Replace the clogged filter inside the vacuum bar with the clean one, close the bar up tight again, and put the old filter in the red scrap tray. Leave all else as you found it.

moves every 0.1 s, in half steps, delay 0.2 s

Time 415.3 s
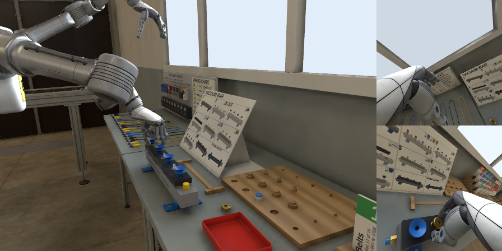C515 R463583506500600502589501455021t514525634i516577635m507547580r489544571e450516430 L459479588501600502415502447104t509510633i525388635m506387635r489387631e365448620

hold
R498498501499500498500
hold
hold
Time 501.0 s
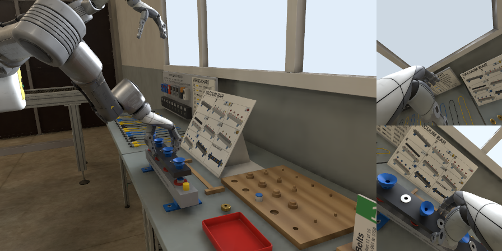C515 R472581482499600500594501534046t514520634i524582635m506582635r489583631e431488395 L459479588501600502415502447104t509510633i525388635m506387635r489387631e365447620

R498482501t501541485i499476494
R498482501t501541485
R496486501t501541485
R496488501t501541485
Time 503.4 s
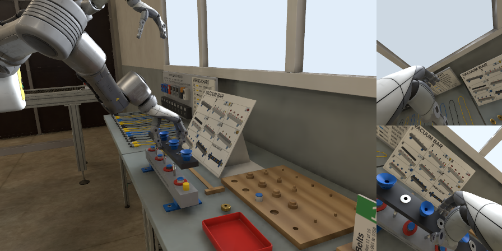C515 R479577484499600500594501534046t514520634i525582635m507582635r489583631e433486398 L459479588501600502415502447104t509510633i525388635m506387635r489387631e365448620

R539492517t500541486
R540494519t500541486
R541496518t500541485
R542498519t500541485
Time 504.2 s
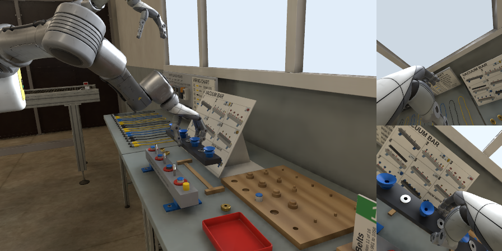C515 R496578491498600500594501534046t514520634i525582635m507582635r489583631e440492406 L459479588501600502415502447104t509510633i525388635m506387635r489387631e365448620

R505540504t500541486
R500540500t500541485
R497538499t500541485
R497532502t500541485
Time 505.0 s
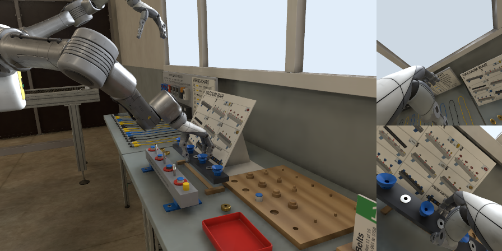C515 R500595493499600500594501534046t514520634i525582635m507582635r489583631e442504411 L459479588501600502415502447104t509510633i525388635m506387635r489387631e365447620

R498510501t500541485
R498506501t500541486
Rt500541486
Rt500541485
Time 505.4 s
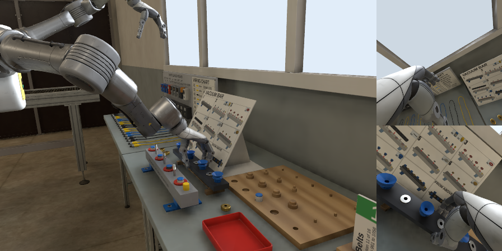C515 R500599493499600500594501534046t514520634i525582635m507582635r489583631e443506411 L459479588501600502415502447104t509510633i525388635m506387635r489387631e365447620

Rt500541485
Rt499541485
Rt499541486
Rt499541486
R497496499t499541485
Rt499541485
R496496501t499541485
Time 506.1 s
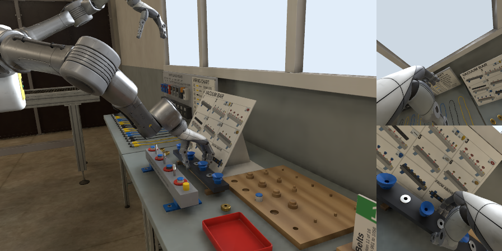C515 R500600493499600500594501534046t514520634i525582635m507582635r489583631e443506411 L459479588501600502415502447104t509510633i525388635m506387635r489387631e365447620

R496496501t499541485
R496498501t499541485
R497500499t499541485
R497500499t499541486
R498500501t499541486
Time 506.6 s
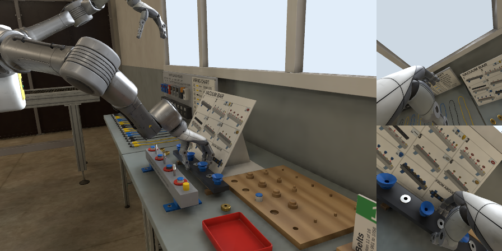C515 R500601493499600500594501534046t514520634i525582635m507582635r489583631e443507412 L459479588501600502415502447104t509510633i525388635m506387635r489387631e365447620

R497500502t499541485
R496500501t499541485
R497500499t499541485
R497500499t499541486
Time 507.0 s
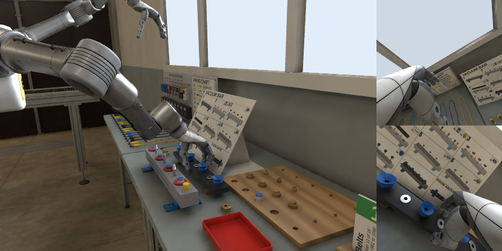C515 R500602493499600500594501534046t514520634i525582635m507582635r489583631e443508412 L459479588501600502415502447104t509510633i525388635m506387635r489387631e365447620

R498500501t499541486r501493498
R498500501t499541485m500487496
R498500501t499541485
R497500499t499541485
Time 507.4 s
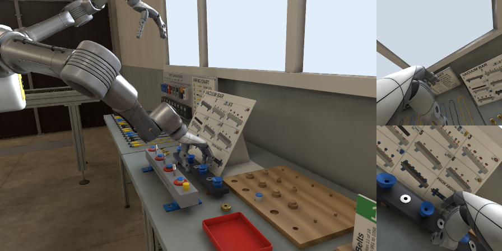C515 R500603493499600500594501534046t514520634i525582635m507582635r489583631e443508412 L459479588501600502415502447104t509510633i525388635m506387635r489387631e365447620

R496500501t499541486r500494499
R496500501t499541486m500487497
R497494499t499541486
Rt499541486i497476494
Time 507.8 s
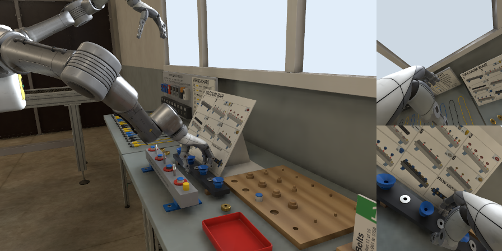C515 R500604493499600500594501534046t514520634i526582635m507582635r490583631e443509412 L459479588501600502415502447104t509510633i525388635m506387635r489387631e365447620

Rt499541485
Rt499541485
Rt499541485
Rt499541486
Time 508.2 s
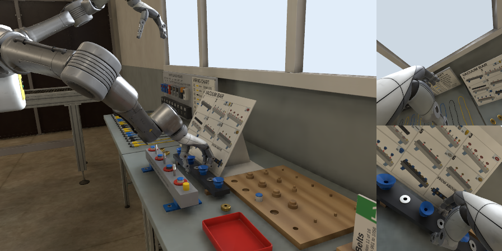C515 R500604492499600500594501534046t514520634i525582635m507582635r490583631e443509412 L459479588501600502415502447104t509510633i525388635m506387635r489387631e365447620

Rt499541486
R496496501t499541486
Rt499541485
R496498501t499541486
Rt499541486
Rt499541486
Rt499541486
Rt499541486
Rt499541486
Rt499541486
Rt499541486
Rt499541486
Rt499541486m499487496
R497494499t499541486
Rt500541486
Rt500541485
Rt500541486
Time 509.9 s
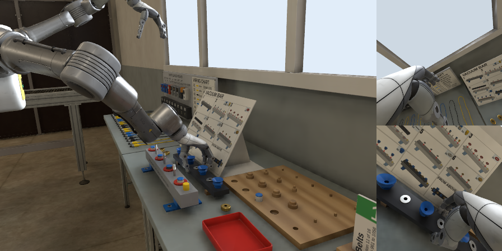C515 R500604492499600500594501534046t514520634i525582635m507582635r489583631e442509412 L459479588501600502415502447104t509510633i525388635m506387635r489387631e365447620

Rt499539487i499477495
R498498501t499520496i499489498m500494499r500497500
Rt500499500i499500500m500500501r500501500
Ri499501500m500501500
Ri500501500r500501500
Rt500501500i500501500m500501499r500501500
Rt500500499i500501500m500502500r500502500
Rt499496500i500505500m500506500r500505500
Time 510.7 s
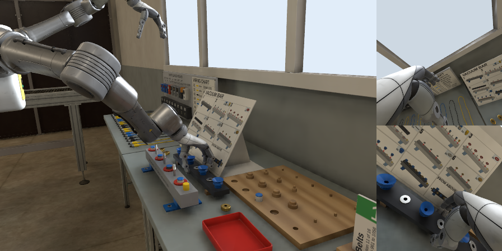C515 R500604492499600500594501534051t513517634i524584635m507585635r489585631e443509412 L459479588501600502415502447104t509510633i525388635m506387635r489387631e365447620

Rt499491500i500508500m500508500r500508500
Rt498490500i500510500m500510500r500511500
Ri500508500m500508500r499509500
Ri500504500m500504500r499504500
Rt500499500i500501500m499500500
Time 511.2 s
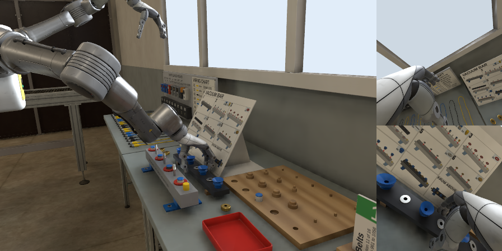C515 R500604492499600500594501534071t512508634i525594636m507595635r489596631e442509412 L459479588501600502415502447104t509510633i525388635m506387635r489387631e365447620

Ri500499500m499498500r500498500
hold
Rm500499500
Rt500501500
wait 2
R496492501 Le504512492
R497484502
R498468501
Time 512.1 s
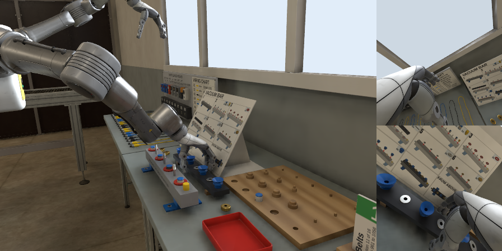C515 R500603492499600500594501534071t512507633i525595636m506595635r489595631e442509412 L459479588501600502415502447104t509510633i525388635m506387635r489387631e365448620

R500448500
R496436498
R496426498
R495420496
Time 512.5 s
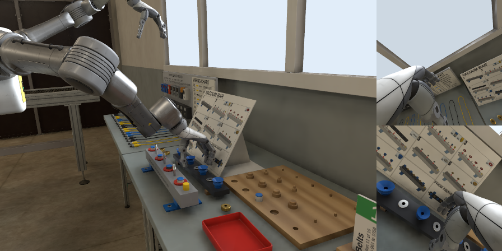C515 R500595492499600500594501534071t512507633i525595636m506595635r489595631e442504410 L459479588501600502415502447104t509510633i525388635m506387635r489387631e365448620

R489418491500500500500
R473432472
R457452455
R443476442e462456458
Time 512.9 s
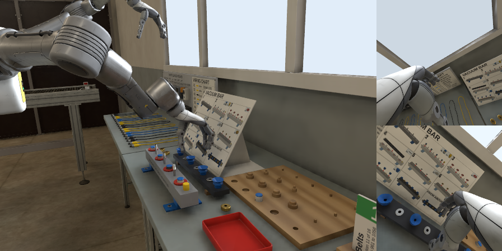C515 R498579490500600500594500534071t512507633i525595636m506595635r489595631e439493405 L459479588501600502415502447104t509510633i525388635m506387635r489387631e365448620

R438492438
R442502440
R448504446
R455504453
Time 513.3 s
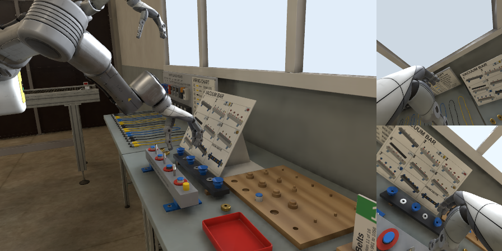C515 R487577478500600500594500534071t512507633i525595636m506595635r489595631e430485395 L459479588501600502415502447104t509510633i525388635m506387635r489387631e365449619

R463502460
R471502472
R480500482
R489500491
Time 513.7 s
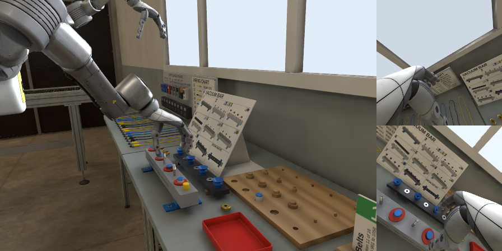C515 R479578469500600500594500534071t512507633i525595636m506595635r489595631e423480390 L459479588501600502415502447104t509510633i525388635m506387635r489387631e365449619

hold
hold
hold
Rt500499500i500501500m500499500
Rt499496501i498505501m499486496r500492499
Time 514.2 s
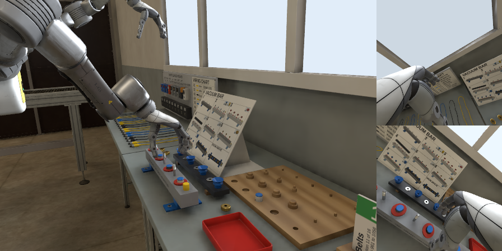C515 R478578468499600500594501534071t512507633i525595636m506595635r489595631e423479390 L459479588501600502415502447104t509510633i525388635m506387635r489387631e365449619

Rt498490501i495511500m499463478r499474490
Rt498486500i493514499m500458459r499454467
Rt498487499i494511498m501470456r500458452
Rr501477454
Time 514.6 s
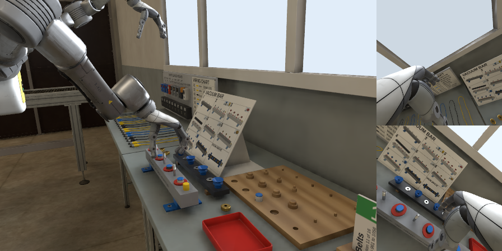C515 R478578468499600500594501534069t510497634i520606636m505558613r488566619e423479390 L459479588501600502415502447104t509510633i525388635m506387635r489387631e365449619

hold
Rm500499494r501500490
Rm500500495r501501496
hold
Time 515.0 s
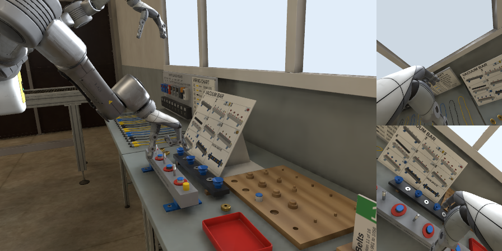C515 R478578468499600500594501534073t509490633i516612634m506547584r489543573e423479390 L459479588501600502415502447104t509510633i525388635m506387635r489387631e365449619

Rt500502501i500498501r500500499
Rt501506501i500492501
Rt502509501i500489501
R497500499t502510500i500488500
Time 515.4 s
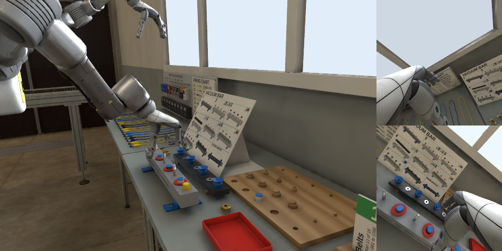C515 R478578468499600500594501534070t509491633i517609635m506547581r489543571e423479390 L459479588501600502415502447104t509510633i525388635m506387635r489387631e365449619

R497504499t501507500i500490499
R496506501i500490495
R496506501t501502499i500490492
R497506499t501506499i500490490
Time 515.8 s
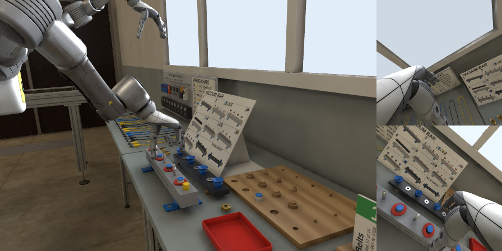C515 R478579468499600500594501534052t511502634i517593634m506547580r489543571e423480390 L459479588501600502415502447104t509510633i525388635m506387635r489387631e365449619

R497508499t502509496i500490493
R497508502t502510492i500494496
R497508502t502510490i500496499
R498508501t502510492i500497500
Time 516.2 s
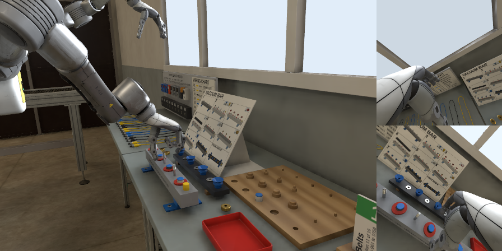C515 R478581468499600500594501534036t513512630i517580624m506547581r489543571e423481390 L459479588501600502415502447104t509510633i525388635m506387635r489387631e365449619

R497508499t502510496
R497506499t500506502i501492498m500500498r500500499
R497504499t499496502i500499500m501500500r500500499
Rt500497499r500500501
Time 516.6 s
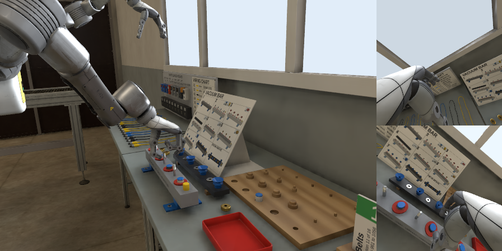C515 R478583468499600500594501534023t515523623i517576623m506547580r489543571e424482390 L459479588501600502415502447104t509510633i525388635m506387635r489387631e365449619

R496500501t500500497m500500501r500500501
R496500501
Rt501504499
Rt500508499i501493498m500500499r500500499
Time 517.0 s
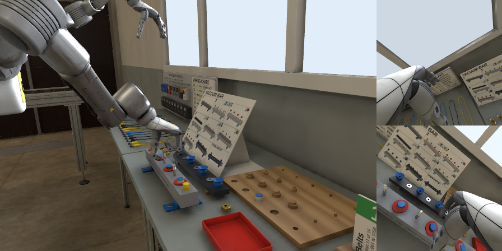C515 R478583468499600500594501534025t515521622i517577624m507547580r489543572e424483390 L459479588501600502415502447104t509510633i525388635m506387635r489387631e365449619

Rt501516496i503485494m500500497r500500497
Rt500500501i500500501m500500501r500500499
R497500499t500498501i499504502m500500501r500500501
R497504499t499496502
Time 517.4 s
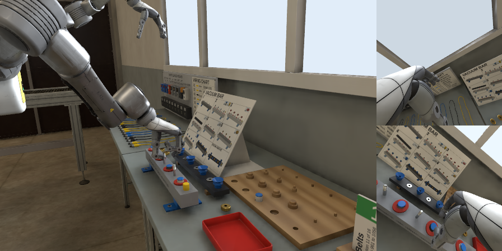C515 R478584468499600500594501534009t517532620i519567621m507547578r489543570e424483390 L459479588501600502415502447104t509510633i525388635m506387635r489387631e365449619

R497510502
R498516501
R497518499
R497518499
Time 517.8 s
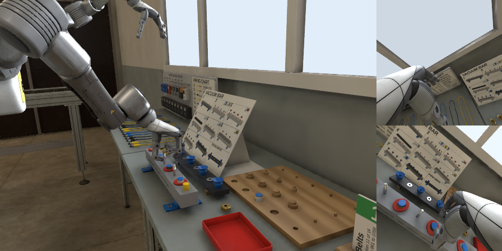C515 R478586468499600500594501534016t516528622i517574623m507547580r489543571e425485391 L459479588501600502415502447104t509510633i525388635m506387635r489387631e365449619

R496516501
R496512501
hold
R498500501
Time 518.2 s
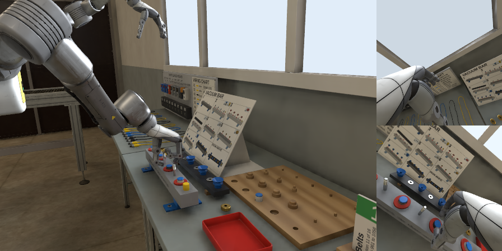C515 R478590468499600500594501534016t516528622i517574623m507547580r489543571e426487391 L459479588501600502415502447104t509510633i525388635m506387635r489387631e365449619

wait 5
R497498499
R497500499
hold
R496502501
hold
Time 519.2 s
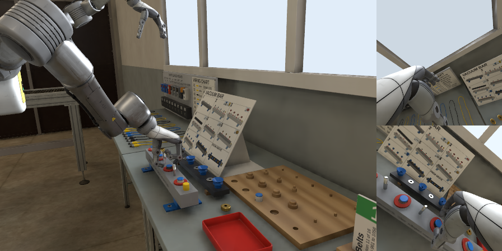C515 R478590468499600500594501534016t516528622i517574623m507547580r489543571e426488391 L459479588501600502415502447104t509510633i525388635m506387635r489387631e365449619

R496502501
R497502499
R497502499
R497502499
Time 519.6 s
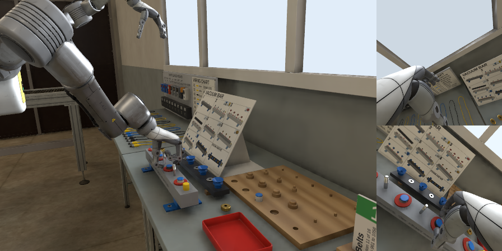C515 R478591468499600500594501534016t516528622i517574623m507547580r489543571e426488391 L459479588501600502415502447104t509510633i525388635m506387635r489387631e365449619

R497504499
R497504502
R497498499
R497496499
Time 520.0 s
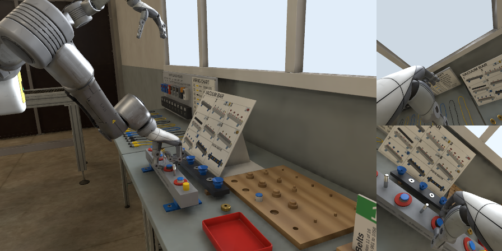C515 R478592468499600500594500534016t516528622i518573623m507547580r489543571e426489391 L459479588501600502415502447104t509510633i525388635m506387635r489387631e365449619

hold
hold
hold
hold
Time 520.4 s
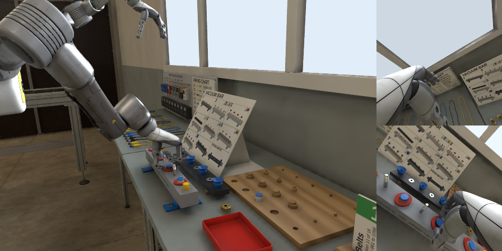C515 R478592468499600500594501534016t516528622i517574623m507547580r489543571e426489391 L459479588501600502415502447104t509510633i525388635m506387635r489387631e365449619

R496498501
hold
hold
R498500501
hold
hold
R497500499
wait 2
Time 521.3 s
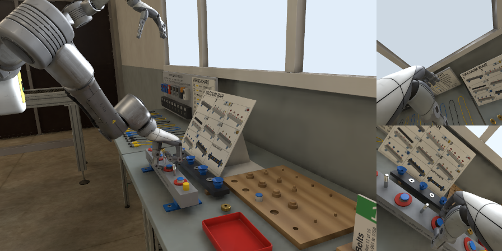C515 R478592468499600500594501534016t516528622i517574624m507547580r489543571e426489391 L459479588501600502415502447104t509510633i525388635m506387635r489387631e365449619

hold
Rt501503500
Rt501505500
hold
R498498501t501505500
R498498501t501505500
Rt501505500i500499500
Rt500501499i501497499r500500499
Rt500504499i501493498m500500498r500500497
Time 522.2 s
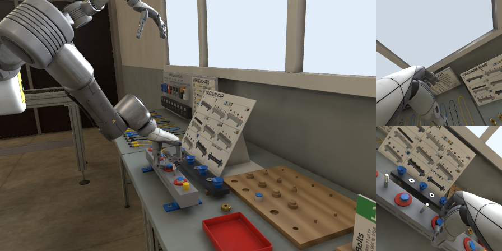C515 R478592468499600500594501534011t517533622i517574624m507547580r489543571e426489391 L459479588501600502415502447104t509510633i525388635m506387635r489387631e365449619

Rt500504499i501492498m500500496
Rt500505499r500500497
Rt500506499i501492498m500500497r500500497
Rt500506498i501491497m500500497r500500497
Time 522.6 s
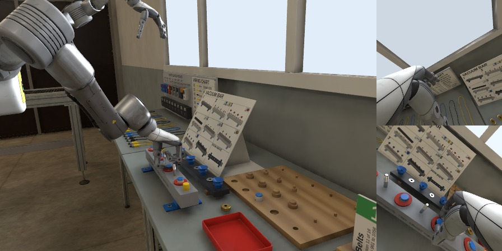C515 R478592468499600500594501534009t517535622i518572623m507547576r489543568e426489391 L459479588501600502415502447104t509510633i525388635m506387635r489387631e365449619

Rt500506498m500500497r500500497
Rt500506498m500500497r500501497
Rt500506499m500500497r500501497
Rt500506499m500500497r500501497
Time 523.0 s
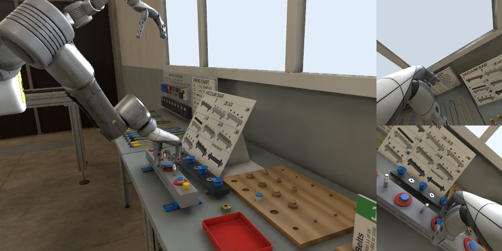C515 R478592468499600500594501534008t517535622i518572624m507547573r489544564e426489391 L459479588501600502415502447104t509510633i525388635m506387635r489387631e365449619

Rt500506499m500500497
Rt500506498m500501497r500501498
Rt500506498i502490497r500501499
Rt500506498m500501499r500502499
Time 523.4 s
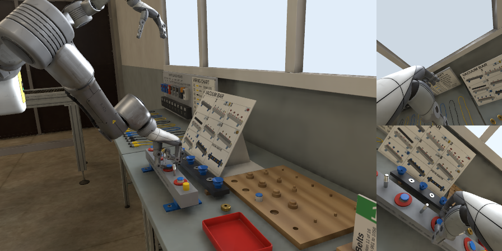C515 R478592468499600500594501534008t517535622i518572624m507547569r489545561e426489391 L459479588501600502415502447104t509510633i525388635m506387635r489387631e365449619

Rt500506498m500501499
Rt500503499i501495498r500501500
Rt500501500i500499500m500499500r500499500
Rt500499500i500501500m500499501
hold
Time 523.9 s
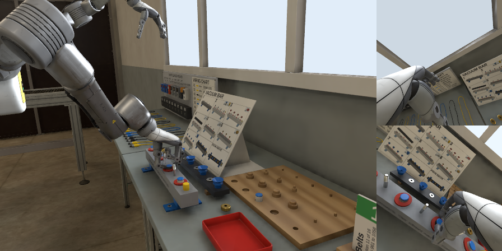C515 R478592468499600500594500534009t517535622i518572624m507549567r489547560e426489391 L459479588501600502415502447104t509510633i525388635m506387635r489387631e365449619

Rt500499500i500501500
Rt500498500i500502500
Rt499497500i499503500
Ri499501500
Rt500497500i500499500
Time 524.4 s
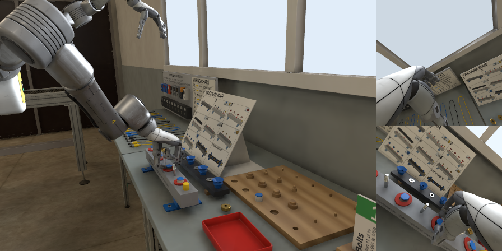C515 R478592468499600500594501534011t517534622i518575624m507548568r489546560e426489391 L459479588501600502415502447104t509510633i525388635m506387635r489387631e365449619

Ri500498500
hold
Rt500501500
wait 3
R497496499
hold
Rt500498500m500500503r500499503
Rt499497500m500500506r500499506
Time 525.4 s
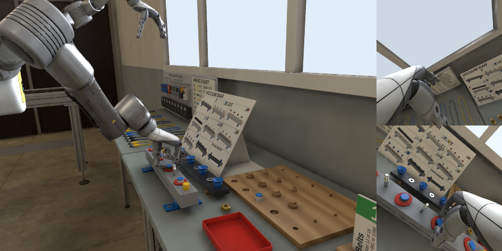C515 R478592468499600500594501534013t517532622i517574624m507548568r489546560e426489391 L459479588501600502415502447104t509510633i525388635m506387635r489387631e365449619

Ri500499499m500500506r500499506
Rt500501500i500497499m500500509r500499508
Rt501504501i501494500
Ri500499500
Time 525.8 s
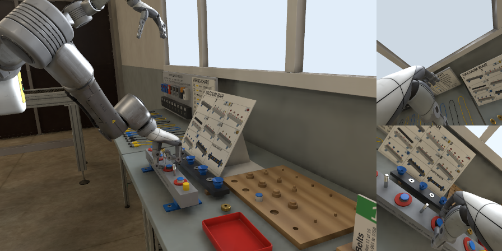C515 R478592468499600500594501534015t516529622i517573624m507547576r489544568e426489391 L459479588501600502415502447104t509510633i525388635m506387635r489387631e365449619

Rt501504500i500500499m500500501
Rt501505500i500501499
Rt501505500
Rt500501500i500499500
